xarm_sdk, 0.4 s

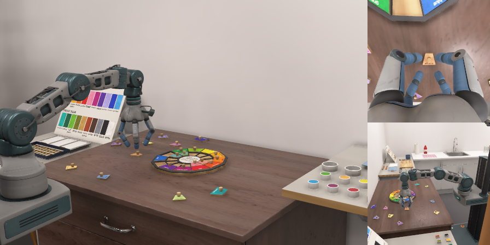R 684 110 907, 0 0 -100, -66 75 0, 49, tips 0 -34 157, 35 0 157, 0 34 157, -34 0 157. Base. Camera -853 -1314 1508, 77 59 -25, 60 -80 -5
arm.set_servo_cartesian([684.4, 109.8, 907.1, -179.9, -0.1, -138.9])
arm.set_gripper_position(262)
arm.move_thumb(0.0, -34.3, 157.3)
arm.move_index(34.7, 0.0, 157.3)
arm.move_middle(0.0, 34.1, 157.4)
arm.move_ring(-34.1, 0.0, 157.4)
base.move(0.0, 0.0, 0.0)

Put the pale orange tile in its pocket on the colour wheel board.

arm.set_servo_cartesian([683.9, 106.7, 887.2, -179.9, -0.1, -138.4])
arm.set_gripper_position(222)
arm.move_thumb(0.0, -28.3, 157.3)
arm.move_index(28.7, 0.0, 157.3)
arm.move_middle(0.0, 28.1, 157.5)
arm.move_ring(-28.1, 0.0, 157.4)
